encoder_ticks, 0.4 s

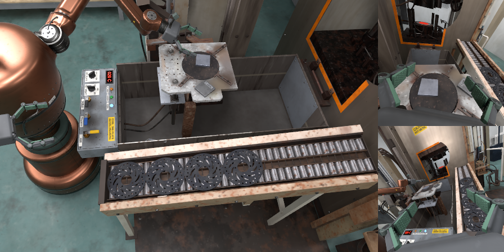R joints 42 41 11 142 -101 73 17, 441 -54 1140, 51 84 -17, 84 -53 -10, 138. L joints 90 127 -106 119 13 -31 -84, 575 705 1054, 82 43 -38, 44 -90 -7, 138. Torso joints 280. Camera 1119 -221 2081, -25 44 -86, 79 60 8
2521,2511,2177,3660,904,2878,2242,138,3076,3495,845,3404,2191,1697,1088,138,280

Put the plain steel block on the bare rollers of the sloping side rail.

2520,2511,2177,3660,903,2878,2242,138,3166,3511,741,3427,2226,1648,1074,138,280
